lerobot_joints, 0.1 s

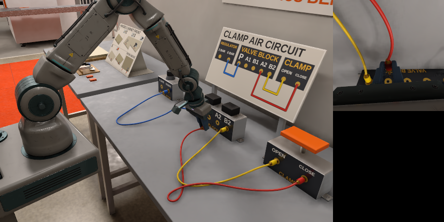R joints 9 41 -11 108 37 13 -45, 603 -163 47, 34 -8 -94, 11 99 -5, 15. Torso joints 575. Base. Camera -99 -787 599, 56 69 -46, 77 -63 -1
{"j1.pos": 8.5, "j2.pos": 41.5, "j3.pos": -11.1, "j4.pos": 108.2, "j5.pos": 37.3, "j6.pos": 12.9, "j7.pos": -45.0, "grip.pos": 13, "t1.pos": 575.1, "forward.pos": 0.0, "left.pos": 0.0, "turn_left.pos": 0.0}

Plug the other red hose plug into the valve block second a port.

{"j1.pos": 7.7, "j2.pos": 41.8, "j3.pos": -12.1, "j4.pos": 108.0, "j5.pos": 37.7, "j6.pos": 12.9, "j7.pos": -43.7, "grip.pos": 0, "t1.pos": 575.1, "forward.pos": 0.1, "left.pos": 0.0, "turn_left.pos": 0.0}
